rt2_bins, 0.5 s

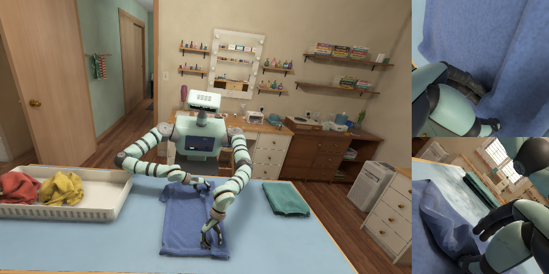R 424 24 832, 0 42 -91, 0 91 42, 32, tips 13 17 105, 18 62 105, 4 62 105. L 729 51 827, 42 38 -82, 0 91 42, 29, tips 12 -18 104, 18 -60 105, 3 -60 105. Base. Camera 1221 -96 1514, -91 11 -41, 7 99 11

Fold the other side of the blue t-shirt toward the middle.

0 128 123 138 128 128 128 145 128 128 128 128 128 128 128 128 128 123 124 138 128 128 128 160 128 128 128 128 128 128 128 128 128 128 128 128
